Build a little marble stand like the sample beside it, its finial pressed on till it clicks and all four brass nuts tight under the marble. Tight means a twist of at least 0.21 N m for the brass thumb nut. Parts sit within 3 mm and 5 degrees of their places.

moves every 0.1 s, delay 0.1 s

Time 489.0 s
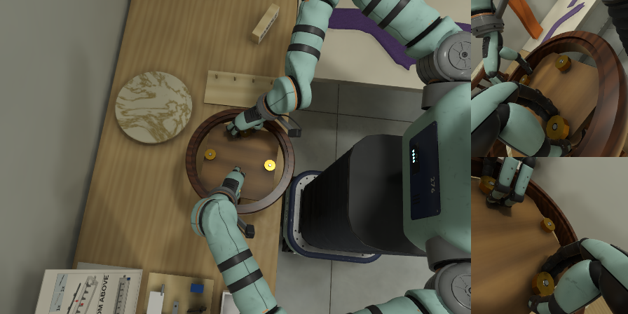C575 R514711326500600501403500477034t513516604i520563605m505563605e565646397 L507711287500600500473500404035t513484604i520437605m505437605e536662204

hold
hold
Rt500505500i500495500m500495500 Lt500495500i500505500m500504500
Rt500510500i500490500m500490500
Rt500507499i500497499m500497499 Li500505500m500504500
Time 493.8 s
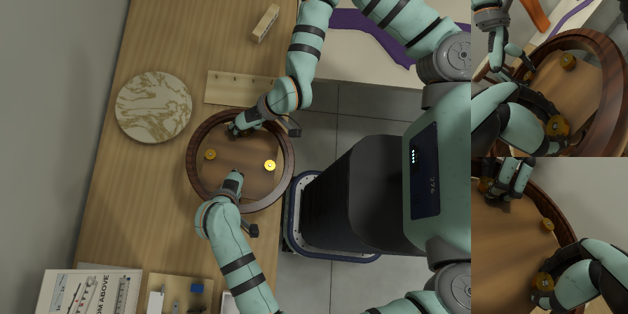C575 R514711326500600500401500484021t513523604i521556605m505557605e564647397 L506710287500600500477500403021t512478604i520444606m505445605e536661203

R502498500500517500500t502521493 Lt503491498i499505499
R502498500500521500500
R501498500500523500500t504524491i497487496m500488495e488492483 Lt502492499m500502499
R501498501500523500500t505527490i497485496m500486495 Lt502494499i499504499
R502498501500518500500t506529488i497484495m499485494 Lt502495499m500501499
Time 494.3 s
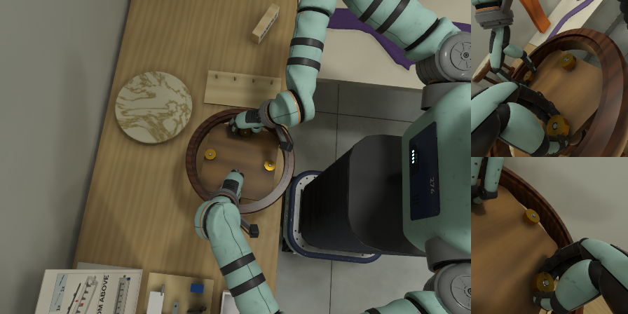C575 R514711325500600499402500521020t510523604i521556605m506557605e560644390 L506710287500600500477500403022t512479605i520444606m505444605e536661203

Rt507529488 Lt502496499i500503499
R502498501501502500500t508529488i497484494
Lt502493499i499506499m500503500
Lt502489498i499507499m500505499
R502498501500499500500t504515496i498492498m500493498 Lt503484496i498510498m500507498
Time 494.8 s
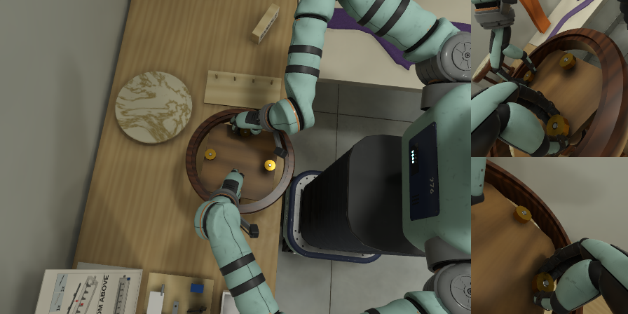C575 R514711325500600500405500532019t510524604i522555606m505556605e557642386 L506710287500600500477500403022t512478605i520443606m505444605e536661203

R502498501500498500500t499500500i499500500m500501500 Lt502486496i499509498m500506498
R502498501500492500500t500499500i500501500 Lt502489497i499507498m500504498
R502499501500482500500t500499500i500502500m500502500 Lt502492498i499505498m500503499
R502499501499474499500t500499500i500502500m500502500 Lt502494499m500502499
R501499501499469500500t500498500i500502500m500503500 Lt502495499i499504499m500501500
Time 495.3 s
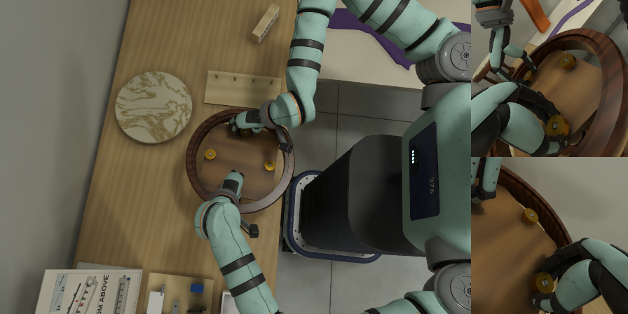C575 R514711326500600500401500513024t510521605i522558606m504559606e559644389 L506710287500600500477500403022t512478605i520444606m505444605e536662203

R501498500500474501500t501492499i499507499m500507499 Lt502492498i499505499m500502499
R501498500500487501500t502494499m501505499 Lt503488497i499506499m500504499
Rt502496500i499504500m501502500 Lt503487497
Ri499500500 Lt503486496i499507498m500505498
R501498499 Lt503487497
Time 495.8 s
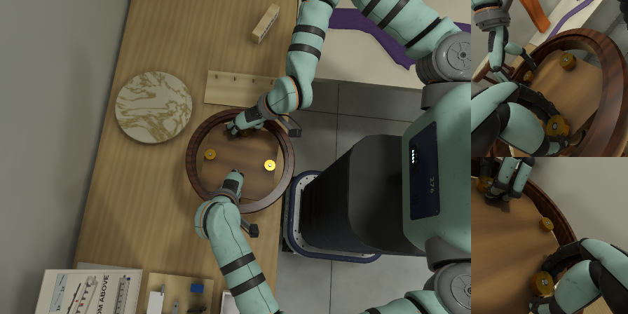C575 R514711326499600500401500484037t511515604i521564605m505564605e564647397 L506710287500600500477500403022t512478604i520444606m505445605e536662203

Rt501500500m500499500 Lt503488497m500504498
Rt501503500i500497500m500497500 Lm500504499
Rt501509500i500492500m500492500
Rt501503500i500498500m500498500 Lt503486497
Rt501512498i499495499m500494498 Lm499505498
Rt500499500i500496500m500496500 Lt503487497
Rm500495500 Lt503488497m500504498
Rt501507498i500497499m500497499 Lt503489498i499506499m500503499
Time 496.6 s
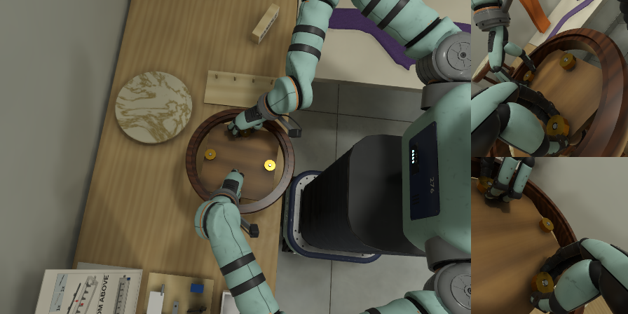C575 R514711326499600500401499484024t513521604i520558605m506558605e564647397 L506710287500600500477500403021t512478605i520444605m505445605e536662203

Rt502520494i499493498m499493497 Lt503490498
Rt503530489i498488496m499489495 Lt502490498
Rt503528489m499488495 Lt502491498i500505499m500502499
R501498500500501500500t504528489i498486495m500487494 Lt502492499
R501498500500507500500m500486494 Lt502494499i500504499m500501500
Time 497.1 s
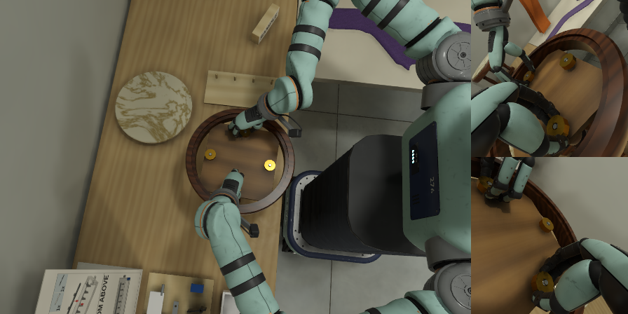C575 R514711326499600500401499484021t512523604i520557605m505557605e564647397 L506710287500600500477500403022t512479605i520444606m505445605e536662203

R501498500500514500500
R501498500500519499500e489493484 Lt502495499i499503499
R501498500500522500500 Lm500501500
R502498500500523500500 Lt502496499
R502498501500522500500t509528488i497487496 Lt502495499
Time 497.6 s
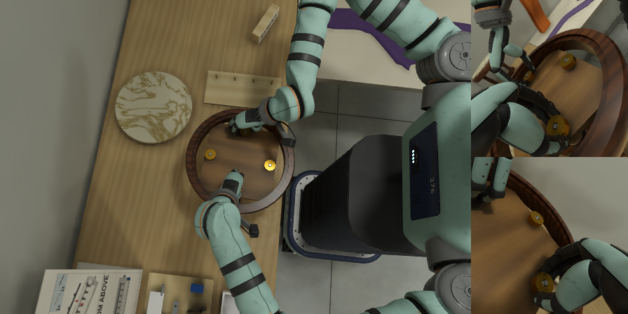C575 R514711326500600499401500512020t509523604i521556605m506557605e560645391 L506710287500600500477500403023t512479605i520443606m505444605e536661203

R501498501501514500500 Lt502492498i499505499m500503499
Lt502489497i499507498m500504498
Rt511528489 Lt502488497i499508498m500505498
Lt502487497m500505498
Rt509522493i498490497m499489496 Lt503484496i499510498m500507498
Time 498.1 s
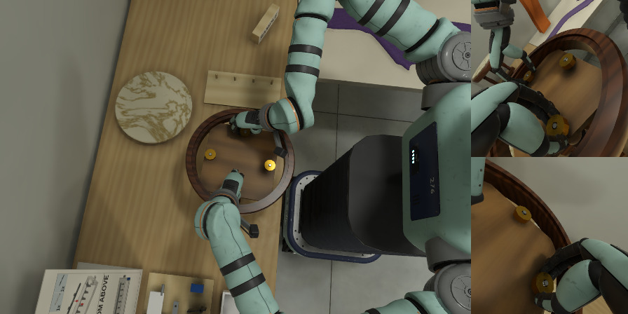C575 R514711325500600500405500532020t508524604i520556605m506557605e557643386 L506710287500600500477500403022t512478604i520443606m505444605e536661203

R502498501500499500500t502508498i499497499m500496499
R502499501500496500500t497500499i500501500m500501500 Lt503485496
R502499501500487500500t497499500i500501500m500501500 Lt503488497i498508498m500505498
R501499501500478500500t498499500i500502500m500501500 Lt502491498i498506498m500504499
R501499501499471500500t499498500i500502500m500502500 Lt502493499i499505499m500503499
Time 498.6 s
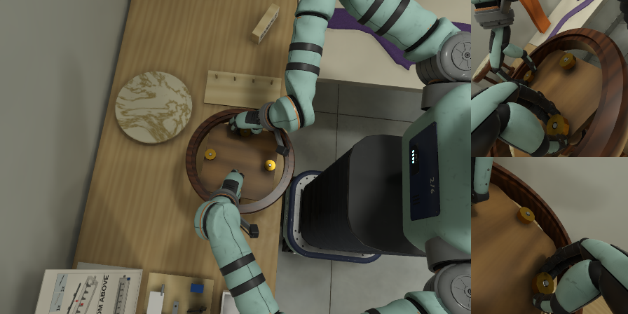C575 R514711325500600500403500523024t509521604i521557605m506559605e559644388 L506710287500600500477500403021t512478604i521444606m505445605e536661203

R501498501499469500500t500494500i500506500m500506500 Lt502494499i499504499m500502499
R501498500500480501500t502494500i500506500m500505500 Lt502494499m500501499
Rt503496500m499502500 Lt502495499
Rt504498500i499501500 Li500503499
Rt503500500 Lt502493499i500504499
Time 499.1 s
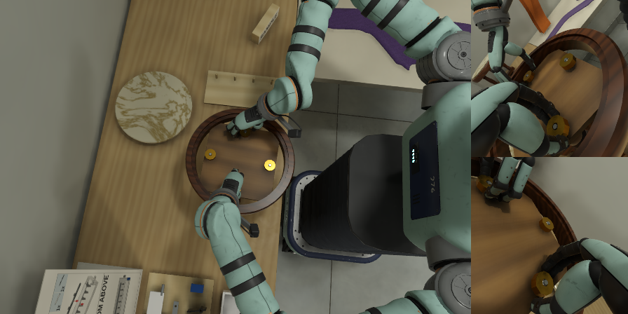C575 R514711326500600500401500484036t510516604i521564605m506564605e564647396 L506710287500600500477500403023t512479605i520444606m505444605e536661203

Rt502503500i499498500m500497500 Lt502490498i500506499m500503500
Rt501509500i500493500m500492500 Lt503486497i499507498m500505499
Rt501506501m500495500
Rt501507499i500497500m500497499 Lt502489497m500503498
Rt501515496i499493499m500493497 Lt502492498i499505499m500502499
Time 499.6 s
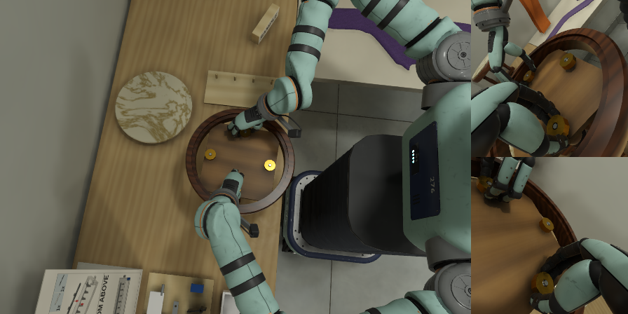C575 R514711326500600500401500484025t513521604i520559605m505558606e564647397 L506710287500600500477500403022t512478605i520444606m505445605e536661203

Rt502524491i499490497m499489495 Lt502493498i499504499
Ri499489497m499489496 Lt502492498i499505499
R501498500500507500500t502523492i499488497m500487496 Lt503488497i499506498m500504499
R501498500500514500500t503524491i498488497 Lt503485496i499508498m500505498
R501498500500519500500t503523492 Lt503484496m500506498
R501498500500522500500t504525490e488492483 Lt503484496i499509498
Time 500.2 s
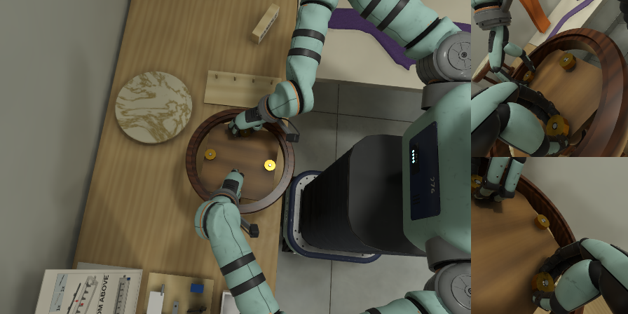C575 R514711326500600500400500498021t511523604i521557605m506557605e563647395 L506710287500600500477500403021t512478604i520444605m505445605e536661203

R502498500500523500500t506527489i498487496m498486494
R502498501500522500500t508527489 Lt503485496
R501498501500514500500t510526490 Lt503487497i499508498m500505498
Lt502489497i499507498
R502498501501501500500t513527489i497489496 Lt502490498m500504499
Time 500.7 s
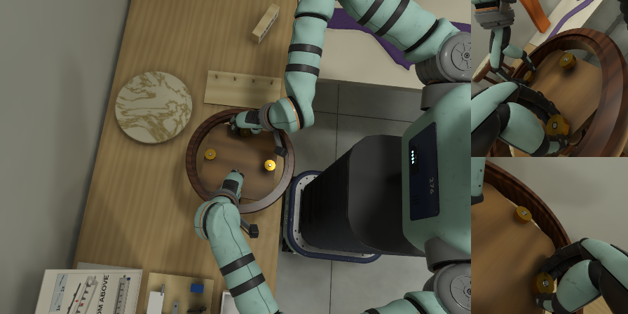C575 R514711325500600499405500532019t506524603i521555605m505557605e558643387 L506710287500600500477500403021t512478604i521444606m505444605e536662203

Lt502491498i499506498m500503499
hold
R502498501500501500500
R501498500500505500500t513526489i497487496 Lt502489498i498507499m500504499
R501498500500510500500 Lt503486497m500505499
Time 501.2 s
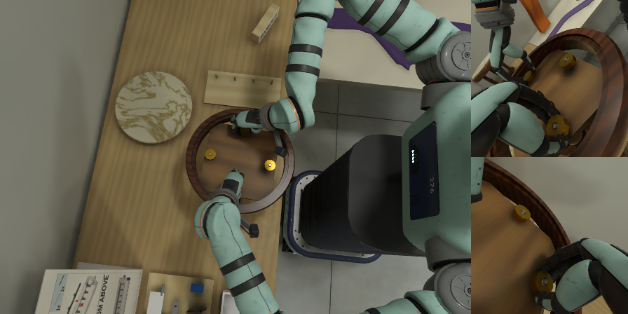C575 R514711326500600500406500533019t508525603i521556605m504555605e557643386 L506710287500600500477500403022t512478605i521444605m506445605e536662203

R501498500500512500500 Li499508498m500505498
R501498499500511500500t513526489i496485495 Lt503488497i499507498m500504498
R501498499500507500500 Lt502491498i499506499m500503499
Lt502493498i499504499m500502499
Rt514526489m501489496 Lt502494499m500501500
